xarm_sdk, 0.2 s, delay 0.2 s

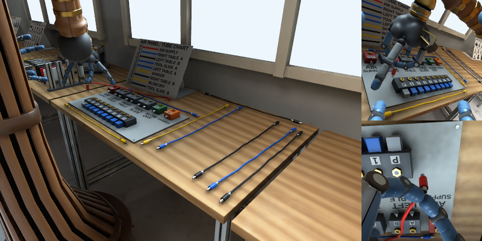R 313 214 109, 0 0 -100, 73 68 0, 0, tips 0 -9 162, 126 0 172, 0 9 164, -125 0 172. L 122 298 244, 84 -55 2, -19 -26 95, 195, tips 0 110 179, 110 0 179, 0 -109 179, -109 0 179. Camera -220 -1006 505, 63 64 -44, 72 -70 0
right.set_servo_cartesian([312.8, 213.6, 109.3, 179.8, 0.0, 133.2])
right.set_gripper_position(0)
right.move_thumb(0.0, -9.3, 162.4)
right.move_index(125.6, -0.2, 172.3)
right.move_middle(0.1, 8.6, 163.5)
right.move_ring(-125.2, -0.1, 172.5)
left.set_servo_cartesian([122.4, 297.9, 243.9, 89.0, -18.8, 57.2])
left.set_gripper_position(850)
left.move_thumb(0.0, 109.8, 178.6)
left.move_index(110.1, 0.0, 178.6)
left.move_middle(0.0, -109.4, 179.4)
left.move_ring(-109.3, 0.0, 179.3)

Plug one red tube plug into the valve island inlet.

right.set_servo_cartesian([310.3, 168.6, 109.2, 180.0, 0.4, 139.2])
right.move_thumb(0.0, -6.3, 160.3)
right.move_index(121.8, -0.2, 174.0)
right.move_middle(0.1, 3.3, 159.8)
right.move_ring(-121.4, -0.1, 174.0)
left.set_servo_cartesian([122.1, 297.5, 244.1, 89.1, -18.8, 57.1])
left.move_thumb(0.0, 110.3, 178.7)
left.move_index(110.2, 0.0, 178.5)
left.move_middle(0.0, -109.8, 179.2)
left.move_ring(-109.9, 0.0, 179.5)
